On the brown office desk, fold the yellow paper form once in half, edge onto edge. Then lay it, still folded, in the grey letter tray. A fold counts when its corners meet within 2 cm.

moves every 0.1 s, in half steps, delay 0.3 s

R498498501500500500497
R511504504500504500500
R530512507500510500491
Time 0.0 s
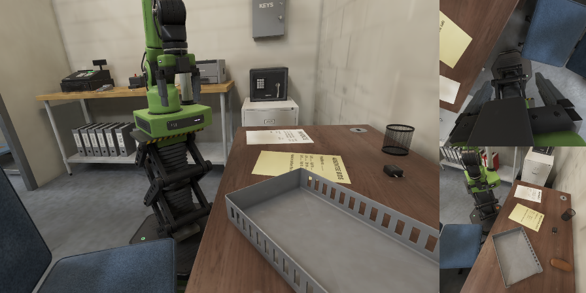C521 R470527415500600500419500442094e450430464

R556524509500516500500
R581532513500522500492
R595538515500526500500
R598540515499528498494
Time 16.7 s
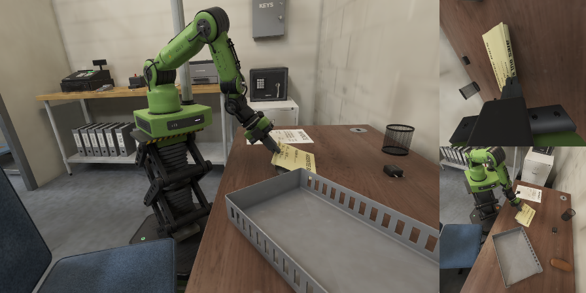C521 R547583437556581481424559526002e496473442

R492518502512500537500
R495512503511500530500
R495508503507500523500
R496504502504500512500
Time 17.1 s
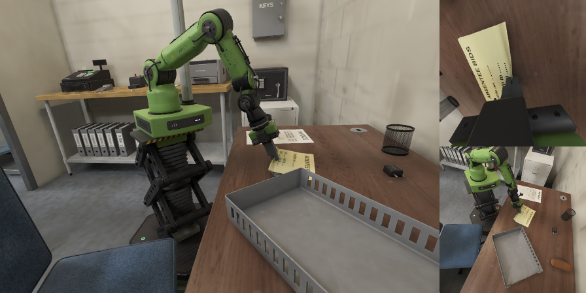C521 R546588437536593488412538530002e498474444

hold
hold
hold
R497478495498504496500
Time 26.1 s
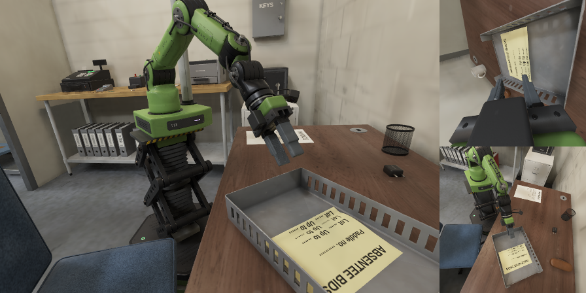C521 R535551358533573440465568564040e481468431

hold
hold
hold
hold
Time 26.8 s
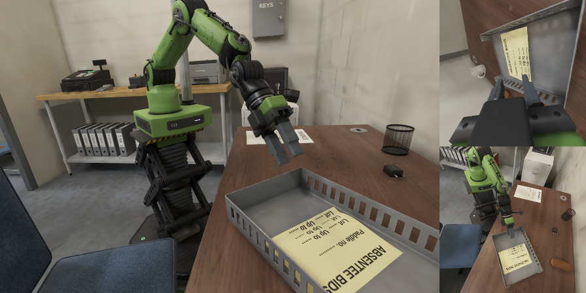C521 R535552358533573440465568564040e481468431

done
